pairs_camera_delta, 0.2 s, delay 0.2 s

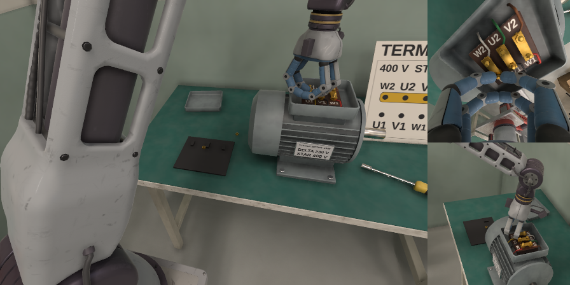R 225 -113 549, 1 82 58, 64 44 -63, 5, tips 19 -11 132, 18 11 132, -18 6 130, -18 -6 130. Base. Camera 535, -7 -73 -68

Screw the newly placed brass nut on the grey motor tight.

position x=+0 y=+1 z=+1 rotation rx=-0.1 ry=-0.1 rz=+0.0 grip=+8 thumb thumb_x=+0 thumb_y=-5 thumb_z=+0 index index_x=+0 index_y=+6 index_z=+0 middle middle_x=+0 middle_y=+4 middle_z=-1 ring ring_x=+0 ring_y=-4 ring_z=-1 | base forward=+0 left=+0 turn_left=+0.0
